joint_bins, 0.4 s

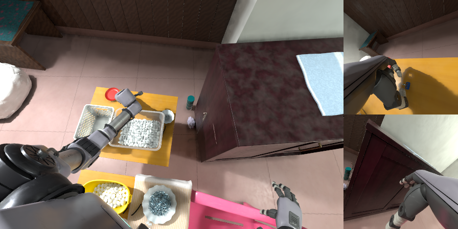R joints -30 25 132 13 -49 15, 373 -315 221, 23 7 -97, 97 9 24, 96, tips 15 -12 123, 26 105 124, 5 106 125, -16 106 122, -40 102 103. L joints -1 19 70 -14 -64 81, 375 514 11, -7 -8 -99, -26 -96 9, 17, tips 15 -24 109, 23 -68 110, 5 -43 74, -11 -41 65, -27 -38 59. Torso joints 338. Base. Head 38 69. Camera 204 34 905, 29 22 -93, 62 -79 0

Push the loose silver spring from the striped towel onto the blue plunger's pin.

128 128 128 128 128 128 255 128 128 128 128 128 128 128 128 128 128 128 128 128 128 128 153 117 97 114 88 203 44 128 128 128 128 128 128 128 128 128 128 128 128 128 128 128 128 128 128 128 128 128
